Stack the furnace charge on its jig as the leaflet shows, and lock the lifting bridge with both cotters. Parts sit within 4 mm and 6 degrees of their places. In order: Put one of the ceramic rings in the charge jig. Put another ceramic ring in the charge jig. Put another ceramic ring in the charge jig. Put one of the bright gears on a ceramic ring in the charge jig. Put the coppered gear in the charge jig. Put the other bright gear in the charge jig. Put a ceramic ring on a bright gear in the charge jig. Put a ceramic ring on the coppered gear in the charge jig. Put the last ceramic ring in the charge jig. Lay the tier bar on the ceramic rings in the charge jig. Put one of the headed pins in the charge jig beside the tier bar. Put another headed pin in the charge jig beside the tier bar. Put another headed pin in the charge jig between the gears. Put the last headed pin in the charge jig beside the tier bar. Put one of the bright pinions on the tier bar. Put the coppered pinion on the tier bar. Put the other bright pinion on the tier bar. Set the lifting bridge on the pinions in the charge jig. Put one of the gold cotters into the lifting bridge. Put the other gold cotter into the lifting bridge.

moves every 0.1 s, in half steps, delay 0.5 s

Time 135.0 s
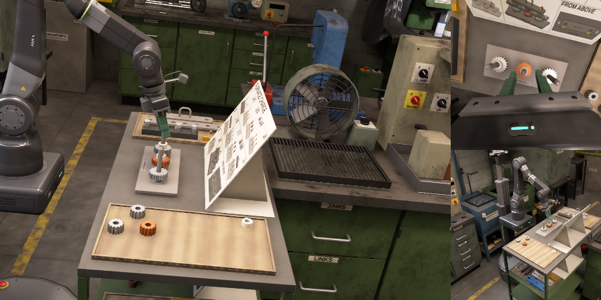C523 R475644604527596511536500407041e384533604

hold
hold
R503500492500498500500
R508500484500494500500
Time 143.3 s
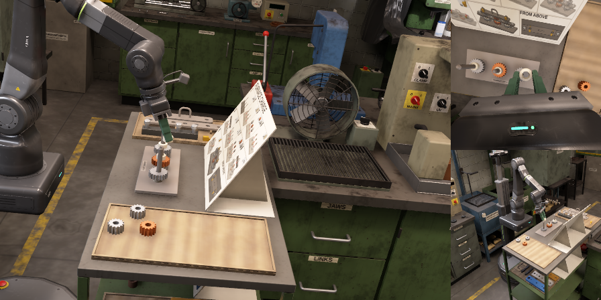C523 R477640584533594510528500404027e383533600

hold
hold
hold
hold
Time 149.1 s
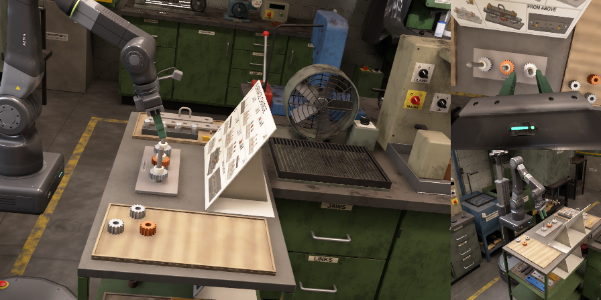C523 R474640589533594509526500403042e379533601

R502502575498506510500
R503502589498506512500
R508502595498506512500
R509502595500508513500
R512504594500508513500
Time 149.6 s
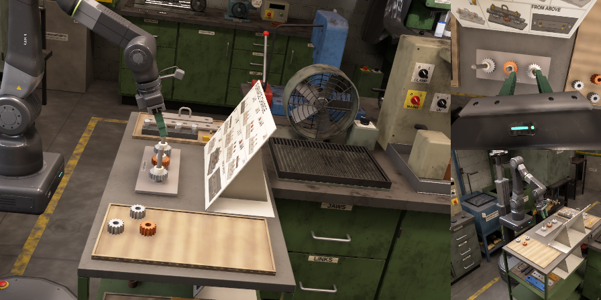C523 R474640596531595507524500403042e380533602

R512504594498508512500
R508508599498506510500
R505514602501506509500
R506518598501506509500
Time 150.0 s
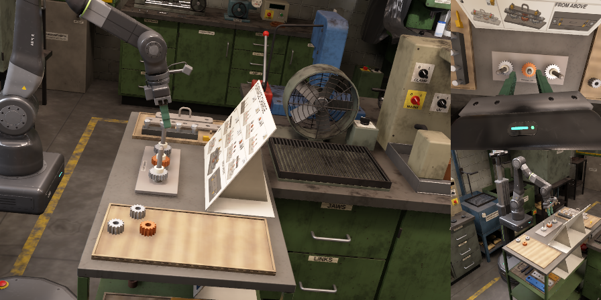C523 R476641615523597504519500402042e386534607

R508522593501504509500
R511524591502504507500
R512526594500504506500
R511526596500504506500
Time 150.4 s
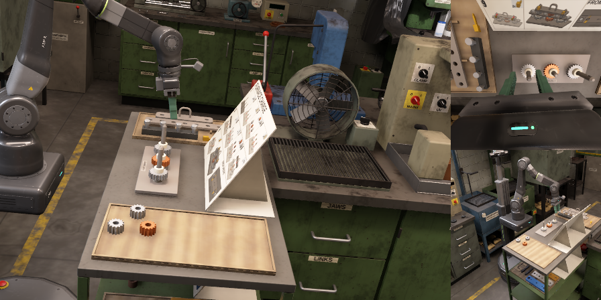C523 R478642636515599501513499401042e394537616

R509528595500502504500
R508530593500502504500
R508530588502504505500
R508528588502504505500
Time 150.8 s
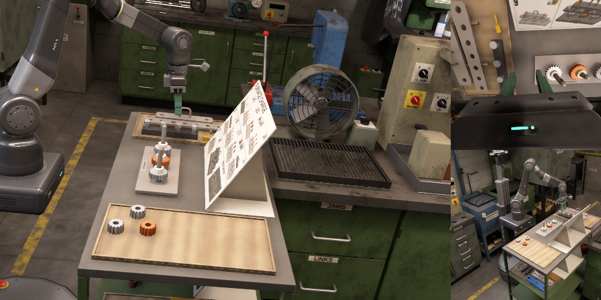C523 R481647657509600501509500400042e404542628

R505526585500502504500
R504528570500502504500
R505530551501502503504
R503532531
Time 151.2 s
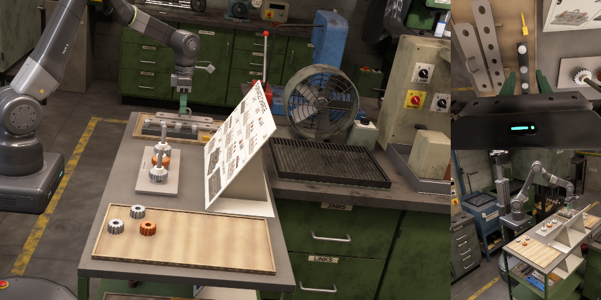C523 R483654679504600499507499400042e412550641

R499534519
R499530508
R500522500
R500514496
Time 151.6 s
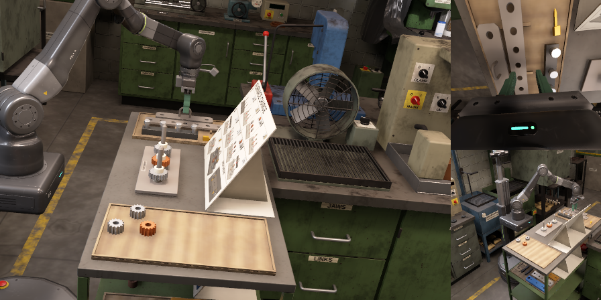C523 R485661696500600499505499400042e417559652

R500508496
R499504497
hold
hold
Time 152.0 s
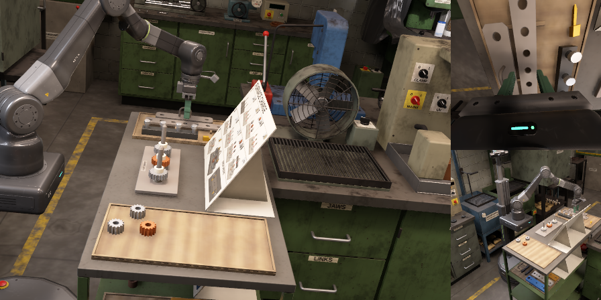C523 R485668700500600500505500400046e419562655

hold
hold
R497498497
hold
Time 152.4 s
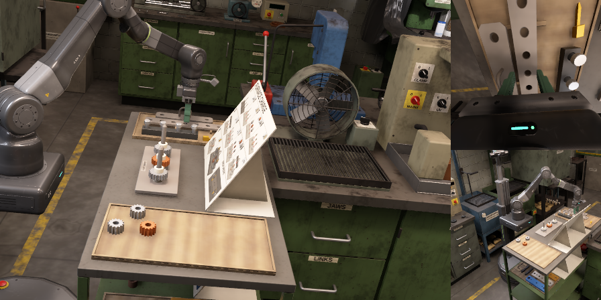C523 R486670700501600500505500400046e420563655

R498496495
hold
R499498497
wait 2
R497498497
R495500496
R494502493
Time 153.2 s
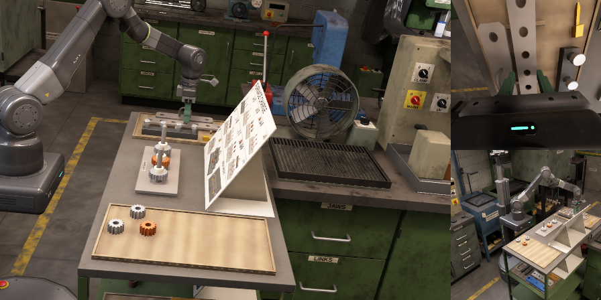C523 R485670699501600500505500400046e420562655

R494504493500500500494
R496504494
R496504494
R497502497500500500504
R497502497500500500514
hold
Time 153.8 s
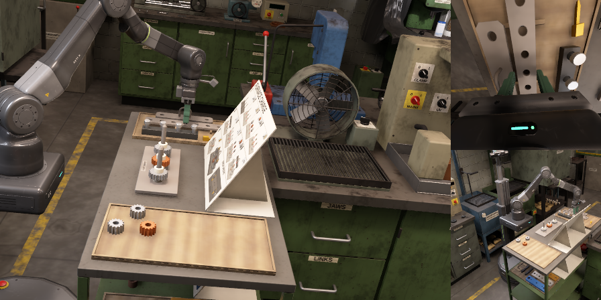C523 R485671699500600500505500400046e419562655

hold
hold
hold
R498498499500500500486
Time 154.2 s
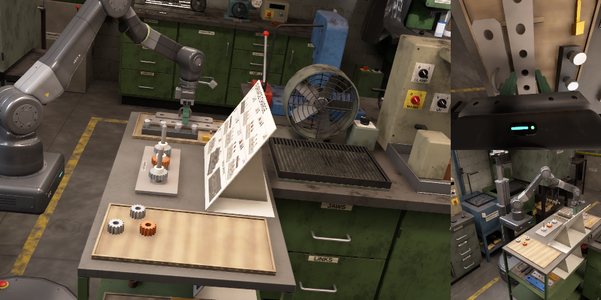C523 R484672698500600500505500400040e419562655

hold
hold
hold
hold
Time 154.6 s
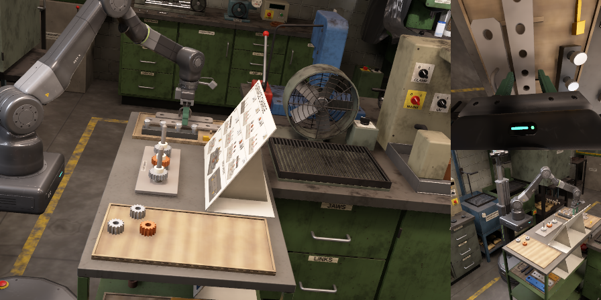C523 R484672698500600500505500400055e419562655

hold
hold
hold
hold
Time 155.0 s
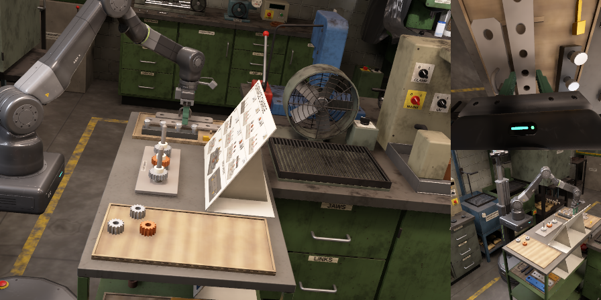C523 R484672698500600500505500400041e419562655

hold
R500500500
R502504501
R500506500
R499504497
R499502497
R499502497
hold
R499502497500500500510
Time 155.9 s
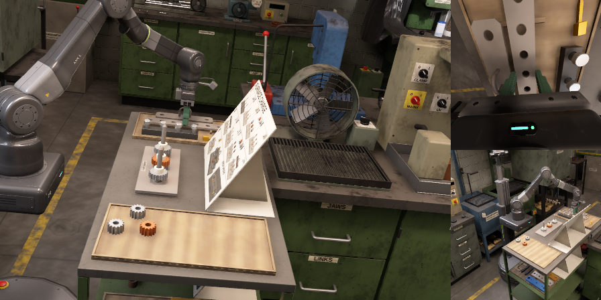C523 R485673698500600500505500400041e420563656

hold
hold
hold
hold
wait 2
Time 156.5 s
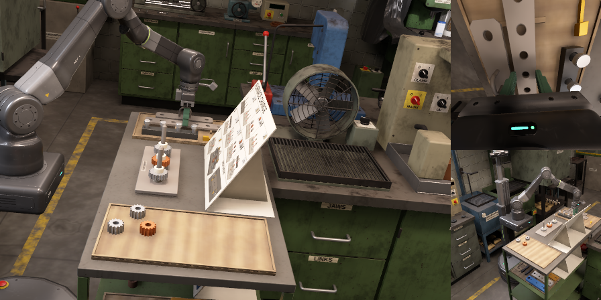C523 R485674698500600500505500400041e420563656

R498504499
R498508499
R498510499
R498512499
R498514499
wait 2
R496510499
R496506499
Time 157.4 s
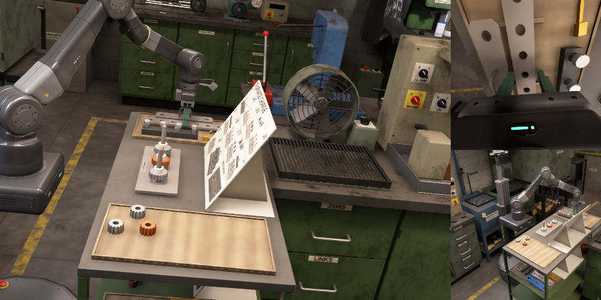C523 R485674698500600500505500400050e420563656

R496502499
R496500499
hold
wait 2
R496500500500500500507
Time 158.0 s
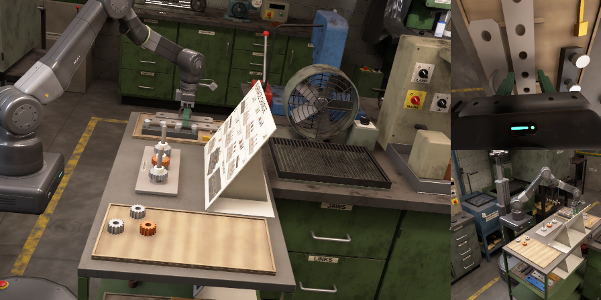C523 R485674698500600500505500400050e420563655

hold
hold
R498500499
hold
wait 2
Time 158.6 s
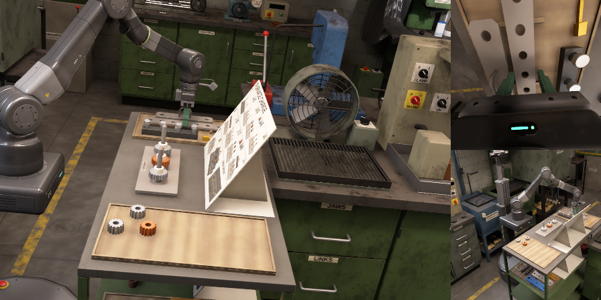C523 R485673698500600500505500400051e420563656

hold
R499502497
R499506497
R499506497
R499506497
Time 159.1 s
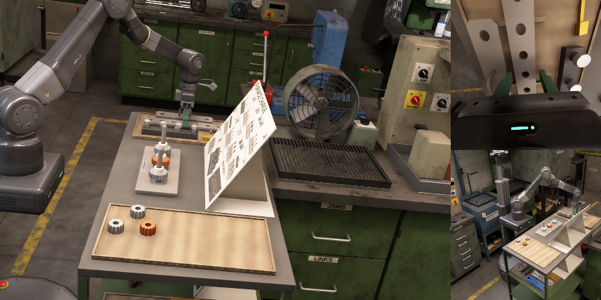C523 R485674698500600500505500400057e420563656

R499506497
R499504497
hold
R498498499500500500479
R498498499
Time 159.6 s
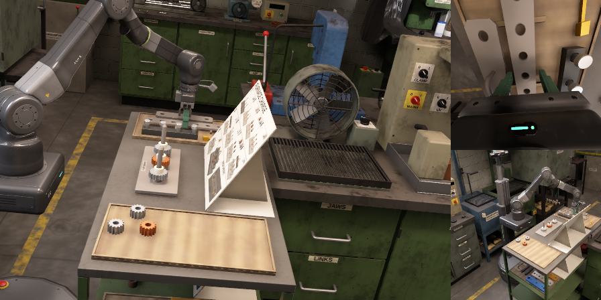C523 R485675698500600500505500400057e421564656

hold
hold
hold
hold
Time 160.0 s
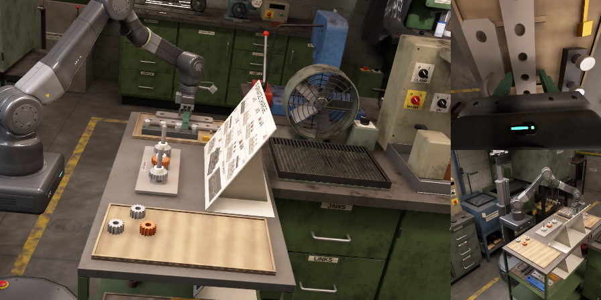C523 R485676698500600500505500400057e421564656

hold
hold
R499494497
R497490497
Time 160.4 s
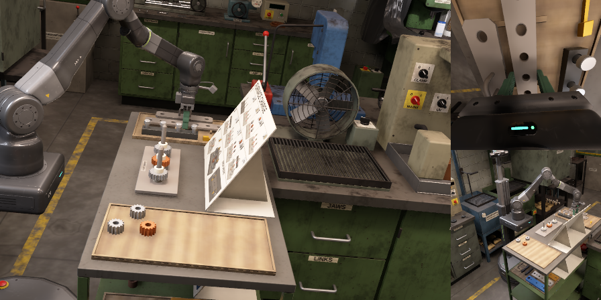C523 R485676698500600500505500400046e421564656

R497482497
R496474499
R498468499
R498458499
R498452493500502500500
R498450489
R494450483500504500500
R491450478503508499500
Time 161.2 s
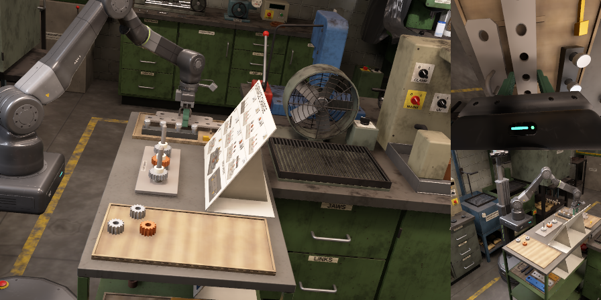C523 R485673698500600500505500400046e420563655

R488446470501510498500
R484442462500512500500
R483444453500514500500
R482450444500518500500
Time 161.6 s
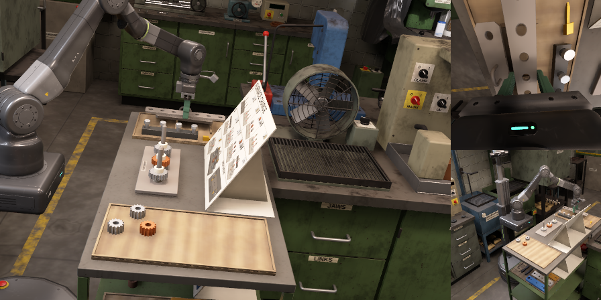C523 R484663696500600499503499400046e417558651

R480456446500520500500
R481464448500522500500
R484472445500526500500
R489478443500528500500
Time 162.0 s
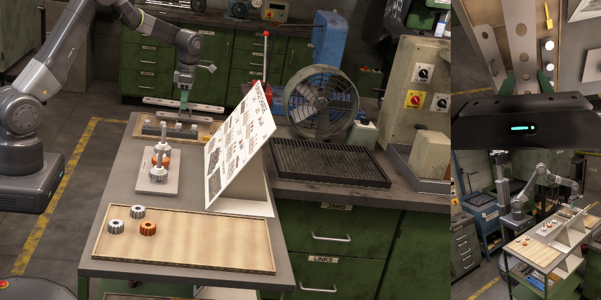C523 R481652688500600500493500400046e411551644

R490482441500530500500
R489484438500532500500
R488486440500532500500
R489488443500532500500
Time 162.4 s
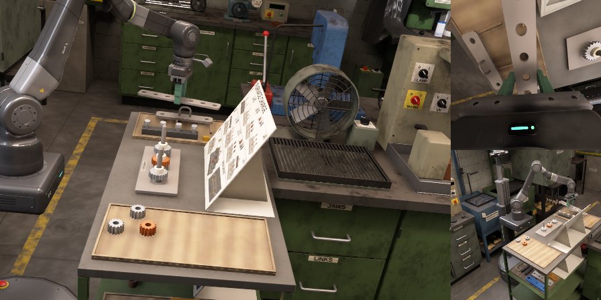C523 R478646677500600500476500403046e406545635

R489488443500530500500
R488488440500530500500
R488488440500532500500
R488490440500532500500
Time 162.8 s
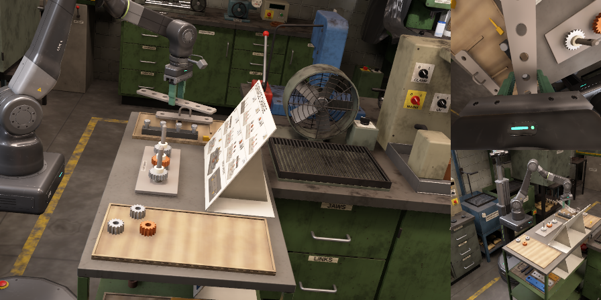C523 R476643664501600500453500412046e402541628

R490490441500532500500
R490490441500532500500
R495492438500530500500
R500494436500530500500
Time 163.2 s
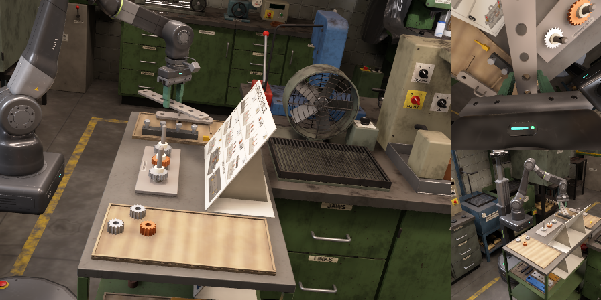C523 R473642651500600500433500426046e398538621

R499494434500532500500
R499496434498532499500
R499496434498532499500
R498494435500532500500
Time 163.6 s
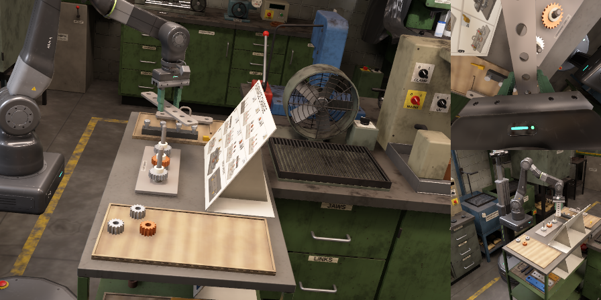C523 R472641638500600500417500445046e395537616

R497494439500530500500
R497498444500526500500
R499502451500522500500
R500504460500518500500
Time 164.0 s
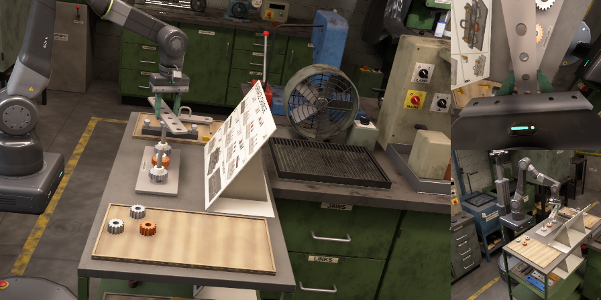C523 R472642624500600500406500467046e394536611

R498506471498514499500
R497508480498510499500
R495506490
R495504496
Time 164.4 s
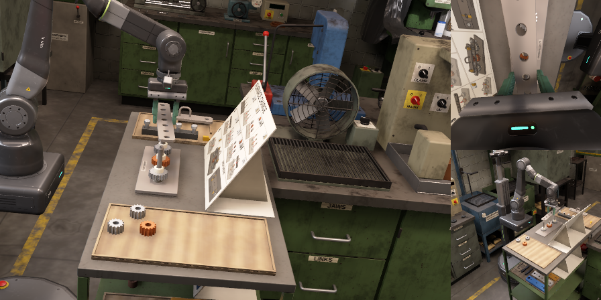C523 R472642612500600500401500487046e393535608

R496502499
hold
R498496499
hold
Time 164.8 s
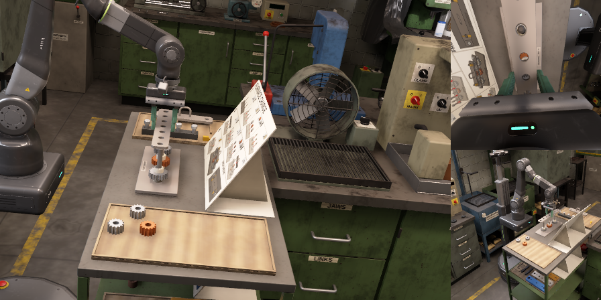C523 R472645607500600499400500495046e395536607

hold
hold
hold
hold
R497494501
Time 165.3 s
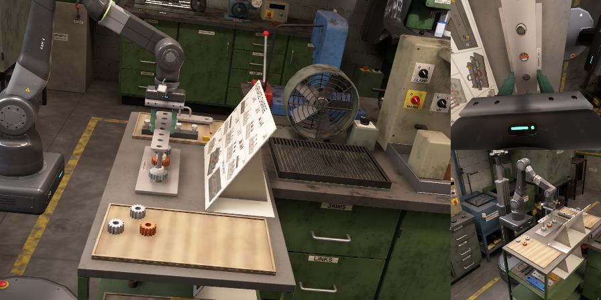C523 R472646607500600499400500495046e395536607

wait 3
R498496499
R498498499
R500500500
R501502498
R501502498
R499504497
R498506499
R500506500
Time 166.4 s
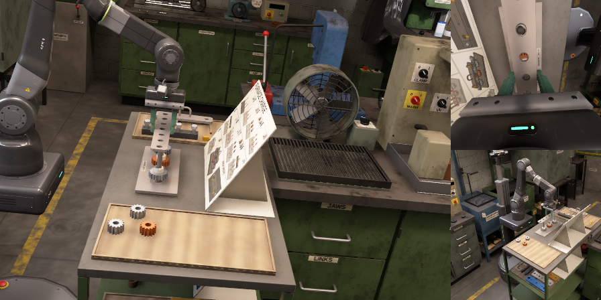C523 R472647607500600499400500495046e396536607

R500504500
R499506497
R496508499
R498512499
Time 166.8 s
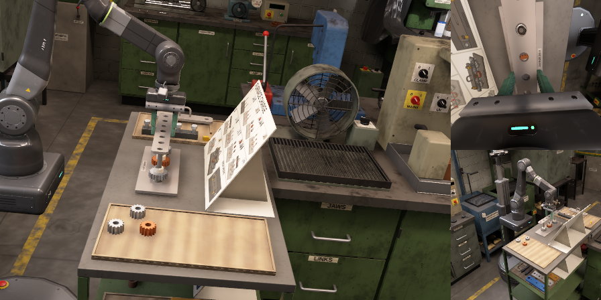C523 R473649607500600499400500495046e397537607

R498516499
R498518499
R496516499
R496514499
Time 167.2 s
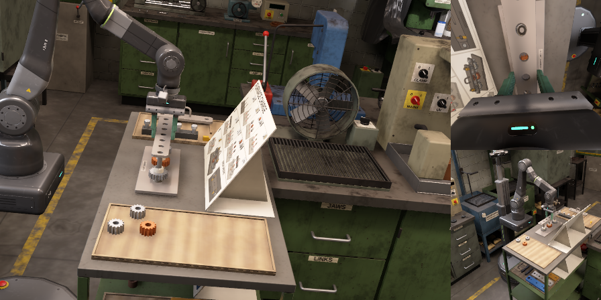C523 R473651607500600500400500495046e399537608

R496512499
R497512501
R497510501
R497508501
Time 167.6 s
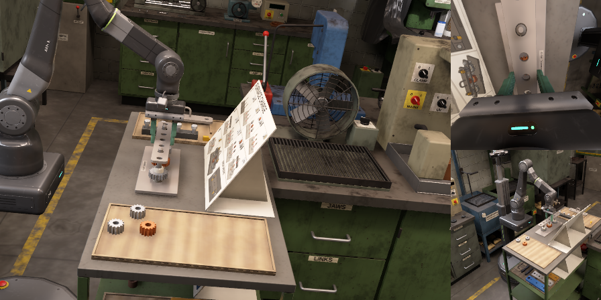C523 R473656607500600499400500495046e402538608

R499508502
R499510502
R497510501
R498506499
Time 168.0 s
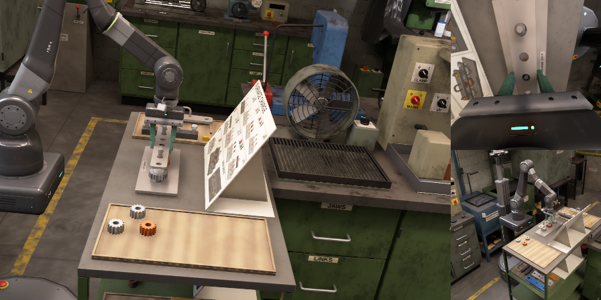C523 R473660607500600499400500495046e405539609

R498502499
R498500499
hold
R498496499
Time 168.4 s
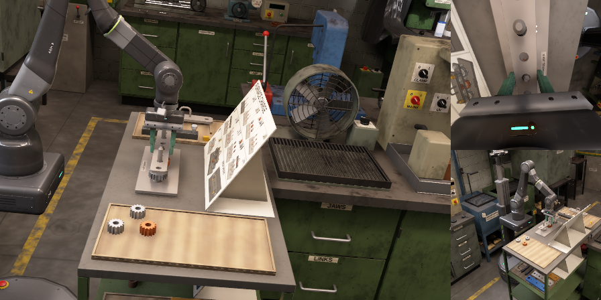C523 R473664607500600499400500495046e407540610

hold
hold
R498500499500500500514
R498500499500500500512
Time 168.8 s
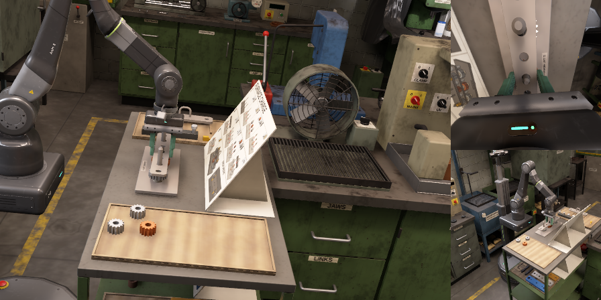C523 R473665607500600500400500495046e408540610

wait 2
R497496501
R497488501
R496474499
R498458499
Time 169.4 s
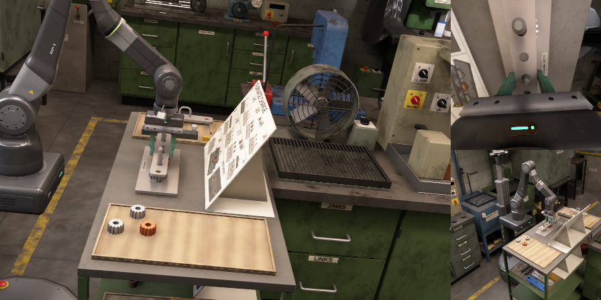C523 R473665607500600500400500495060e408540610

R496446505
R490438511
R486438514
R487444512
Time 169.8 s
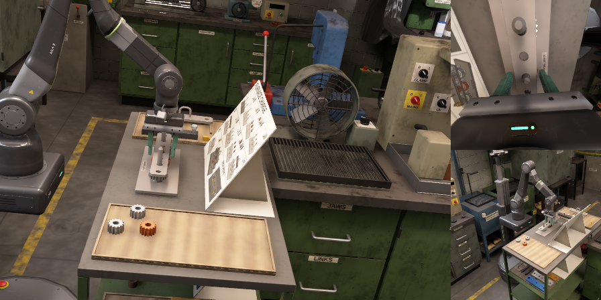C523 R473664607500600500400500495058e406540609

R488458510
R488472508
R492486505
R495494502
